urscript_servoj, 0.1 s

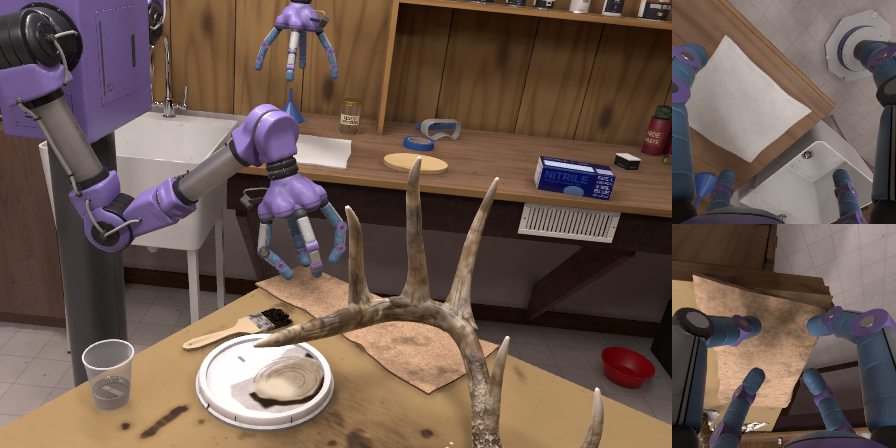R joints 17 -6 114 38 -139 24, 597 -275 41, 37 -15 -92, 87 40 28, 74, tips 0 -47 179, 47 0 179, 0 47 179, -47 0 179. L joints 0 139 117 -68 83 -96, 444 406 297, 0 0 -100, 0 -100 0, 195, tips 0 110 179, 110 0 179, 0 -110 179, -110 0 179. Camera 698 -1289 583, -5 91 -41, 99 10 9
servoj([0.2901, -0.0985, 1.9965, 0.6662, -2.4296, 0.4211]) # right
rq_move(159) # right
set_thumb([0.000, -0.047, 0.179]) # right
set_index([0.047, 0.000, 0.179]) # right
set_middle([0.000, 0.047, 0.179]) # right
set_ring([-0.047, 0.000, 0.179]) # right
servoj([-0.0043, 2.4259, 2.0346, -1.1902, 1.4489, -1.6699]) # left
rq_move(0) # left
set_thumb([0.000, 0.110, 0.179]) # left
set_index([0.110, 0.000, 0.179]) # left
set_middle([0.000, -0.110, 0.179]) # left
set_ring([-0.110, 0.000, 0.179]) # left

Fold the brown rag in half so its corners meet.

servoj([0.2813, -0.0927, 1.9769, 0.6382, -2.3949, 0.4254]) # right
set_thumb([0.000, -0.046, 0.179]) # right
set_index([0.048, 0.000, 0.179]) # right
set_ring([-0.046, 0.000, 0.178]) # right
servoj([-0.0043, 2.4264, 2.0345, -1.1891, 1.4486, -1.6700]) # left
